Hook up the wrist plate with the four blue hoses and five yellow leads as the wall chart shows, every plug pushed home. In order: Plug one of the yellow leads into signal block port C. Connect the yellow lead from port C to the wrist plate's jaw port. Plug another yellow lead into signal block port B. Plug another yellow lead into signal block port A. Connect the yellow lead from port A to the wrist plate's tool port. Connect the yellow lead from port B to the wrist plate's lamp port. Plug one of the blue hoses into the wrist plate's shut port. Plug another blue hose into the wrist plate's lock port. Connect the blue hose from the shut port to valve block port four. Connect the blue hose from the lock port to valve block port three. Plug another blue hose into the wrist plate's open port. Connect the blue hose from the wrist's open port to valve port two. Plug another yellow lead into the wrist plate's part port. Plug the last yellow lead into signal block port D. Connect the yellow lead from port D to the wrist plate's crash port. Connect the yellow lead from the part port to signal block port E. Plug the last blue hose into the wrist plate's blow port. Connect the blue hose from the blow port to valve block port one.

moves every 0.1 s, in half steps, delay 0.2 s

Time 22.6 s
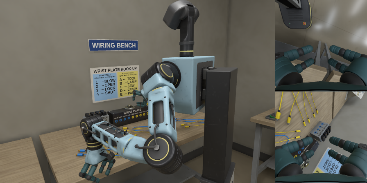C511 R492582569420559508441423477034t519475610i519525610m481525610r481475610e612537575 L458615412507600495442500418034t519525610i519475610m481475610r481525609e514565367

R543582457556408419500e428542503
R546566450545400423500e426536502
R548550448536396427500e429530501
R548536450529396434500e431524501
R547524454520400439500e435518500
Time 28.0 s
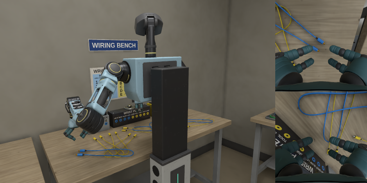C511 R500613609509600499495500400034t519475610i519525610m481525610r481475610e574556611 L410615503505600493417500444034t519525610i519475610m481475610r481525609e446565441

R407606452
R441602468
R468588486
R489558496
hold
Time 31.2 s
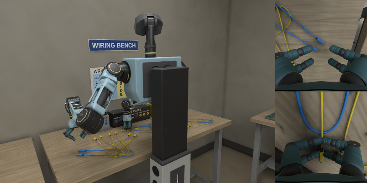C511 R478643600507600499490500401000t519496609i519507609m481512607r481489607e548568599 L409616502505600493417500444034t519525610i519475610m481475610r481525609e446565441

R514420503500504500500
R528396511500506500500
R561400532500514500500
R594420552500522500500
R620450567500530500500
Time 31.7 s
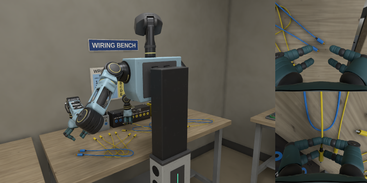C511 R481631601507600499487500401000t519496609i519507609m481512607r481489607e552566602 L409616502505600493417500444034t519525610i519475610m481475610r481525609e446565441

R634474576498532500500
R640490579498534500500
R642496580498534498500
R642500580500536498500
R642500580500536498500
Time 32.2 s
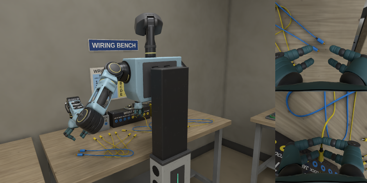C511 R504623615506600498468500405000t519496609i519507609m481512607r481489607e574560608 L410615502505600493417500444034t519525610i519475610m481475610r481525609e446565441

R640500579500536500500
R640500579500534500500
R638500579502534500500
R638498579502534500500
R637498581502536498500
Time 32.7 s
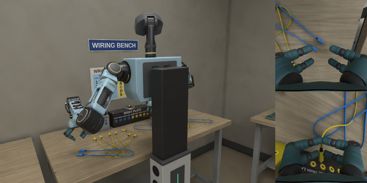C511 R529623629505600496448499415000t519496609i519507609m481512607r481489607e596551606 L410615502505600493417500444034t519525610i519475610m481475610r481525609e446565441

R637498581500536498500
R635502582500536498500
R628508585502534500500
R598526586502528500500
R561544585502520500500
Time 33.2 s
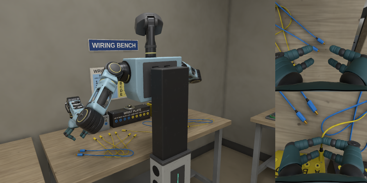C511 R558624648504600495427500432000t519496609i519507609m481512607r481489607e608540602 L410615502505600493417500444034t519525610i519475610m481475610r481525609e446565441

R518546577502512500500e445544524
R488536563502506498500
R480520541
hold
hold
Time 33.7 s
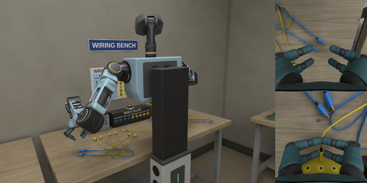C511 R567631663503600494419499441000t519496609i519507609m481512607r481489607e602545605 L410615503505600493417500444034t519525610i519475610m481475610r481525609e446565441

hold
hold
hold
hold
hold
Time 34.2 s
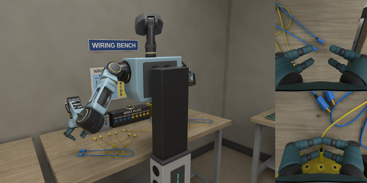C511 R566632665503600496419500441000t519496609i519507609m481512607r481489607e599547606 L410615502505600493417500444034t519525610i519475610m481475610r481525609e446565441

R498498498
hold
R498498498
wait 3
R495496505500502502500
R490494512502502502500
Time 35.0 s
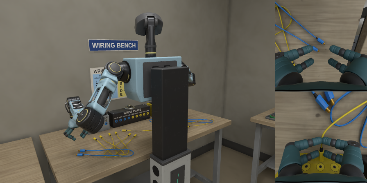C511 R566632665504600496419500441000t519496609i519507609m481512607r481489607e599547606 L410615502505600493417500444034t519525610i519475610m481475610r481525609e446565441

R486494518
R486496518
R489498516
R489498516
R489498516
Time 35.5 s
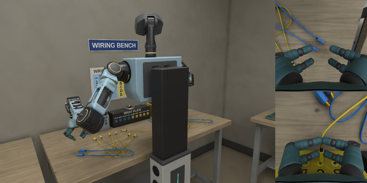C511 R564631668502600496419500442000t519496609i519507609m481512607r481489607e596548607 L410615503505600493417500444034t519525610i519475610m481475610r481525609e446565441

R486498518
R486498518
R484500517
R487500516
hold
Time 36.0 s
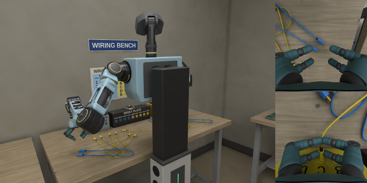C511 R563631670502600496419500442000t519496609i519507609m481512607r481489607e593549609 L410615502505600493417500444034t519525610i519475610m481475610r481525609e446565441

R495498503
R501498496
hold
R501500496
hold
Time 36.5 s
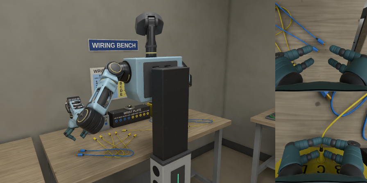C511 R562631670502600497419500442000t519496609i519507609m481512607r481488608e592549609 L410615502505600493417500444034t519525610i519475610m481475610r481525609e446565441

R498498498
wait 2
Rt500505494i500490491m500491493r500509493
Rt500495499i500501497m500499498r500501498
Rt500485501i500513501m500510502r500490502
Rt500482502i500518502m500513502r500487502
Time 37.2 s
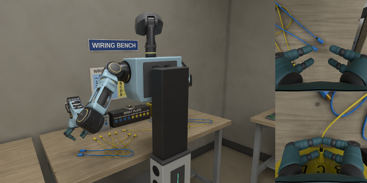C511 R562631670502600496419500442000t519496609i519507609m481512607r481488608e593549609 L410615502505600493417500444034t519525610i519475610m481475610r481525609e446565441

Rt500482501i500518502m500514502r500486502
Rt500491500i500510501m500508501r500492501
Ri500504500
hold
R501490496
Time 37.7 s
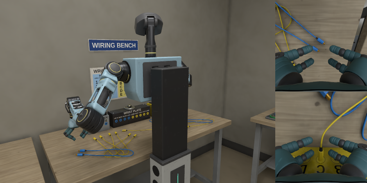C511 R562631670502600496419500442034t519475609i519525610m481525609r481475610e593549609 L410615503505600493417500444034t519525610i519475610m481475610r481525609e446565441

R503472496r500500501
R510452478498500500500r500500501
R523440445496498497500r500501500
R510444412494492497500r500500499
R474462389494480497500
